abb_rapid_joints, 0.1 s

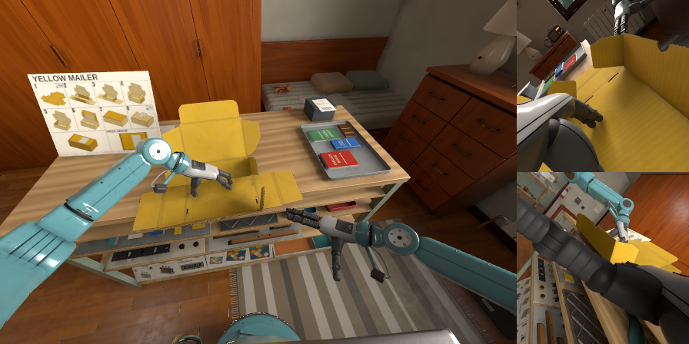R joints 5 61 -35 114 104 -20 -63, 374 -185 781, 20 38 -90, 49 76 43, 96, tips 122 1 32, 27 143 97, 5 154 102. L joints 55 32 -50 83 78 -69 -45, 530 126 835, 2 -2 -100, -21 98 -2, 96, tips 16 10 122, 21 -106 124, 4 -107 125. Torso joints 279. Base. Head -4 48. Camera 156 -6 1333, 67 -5 -74, -7 -100 0
T_ROB_R: MoveAbsJ [5.0,61.1,-35.0,114.0,103.8,-20.4,-63.2], vmax, fine, tool0;
T_ROB_R: g_MoveTo 96.0;
T_ROB_R: Set_thumb [121.6,0.8,31.6];
T_ROB_R: Set_index [26.7,143.0,97.1];
T_ROB_R: Set_middle [4.5,153.6,101.8];
T_ROB_L: MoveAbsJ [55.4,31.7,-49.7,83.4,78.5,-68.6,-45.2], vmax, fine, tool0;
T_ROB_L: g_MoveTo 96.0;
T_ROB_L: Set_thumb [15.5,9.7,122.2];
T_ROB_L: Set_index [21.2,-105.8,124.2];
T_ROB_L: Set_middle [3.7,-107.2,125.0];
Set_torso [279.4];
Set_base [0.0,0.0,0.0];
Set_head [-4.0,48.1];

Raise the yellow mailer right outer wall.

T_ROB_R: MoveAbsJ [-4.4,49.3,-26.2,108.3,110.1,-19.9,-86.0], vmax, fine, tool0;
T_ROB_R: Set_thumb [121.6,0.7,31.4];
T_ROB_R: Set_index [27.3,142.6,97.6];
T_ROB_R: Set_middle [4.4,153.7,101.7];
T_ROB_L: MoveAbsJ [54.7,31.4,-50.0,82.4,78.1,-67.9,-45.4], vmax, fine, tool0;
T_ROB_L: g_MoveTo 95.7;
T_ROB_L: Set_thumb [19.4,6.8,122.9];
T_ROB_L: Set_index [21.2,-105.8,124.3];
T_ROB_L: Set_middle [2.7,-108.2,126.1];
